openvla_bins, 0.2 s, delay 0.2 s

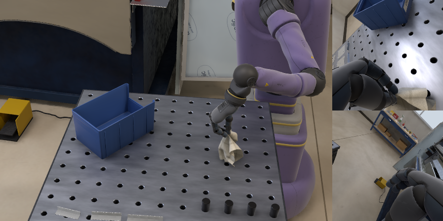R 110 -538 1824, -2 80 61, -98 -13 13, 83, tips 17 -11 104, 26 92 107, 7 92 107. L 183 64 1410, 29 80 52, 95 -32 -4, 0, tips 16 -33 107, 26 -44 107, 7 -44 107. Camera 1815, 2 -80 -60

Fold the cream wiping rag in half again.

128 128 128 128 128 128 255 128 128 128 128 128 128 128 128 128 110 136 139 128 128 128 0 128 128 128 128 128 128 128 128 128
